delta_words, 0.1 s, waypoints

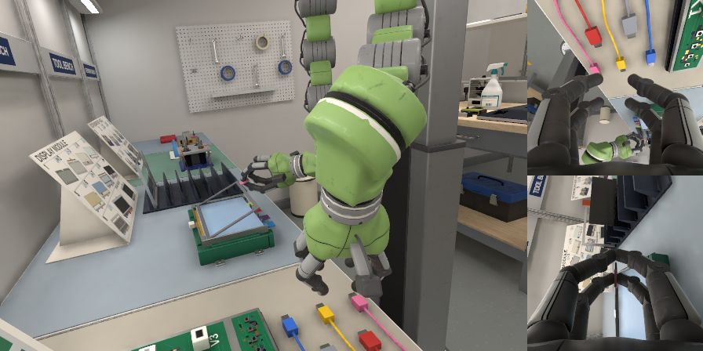R -70 269 841, -85 24 47, 33 94 11, 0, tips 18 -4 145, 18 5 146, -18 6 145, -18 -6 146. L 76 272 372, -1 90 45, -100 0 -1, 31, tips 18 23 146, 18 -23 146, -18 -23 146, -18 22 146. Base. Camera 371, -3 30 95, 99 10 0

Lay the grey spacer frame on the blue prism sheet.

R right 3 down 12 away 1 tipaway 2t500527481i500460468m500460469r500541467 L down 1 away 1 tipaway 0 open 1t500500500i500500500m500500500r500500500 B500500501
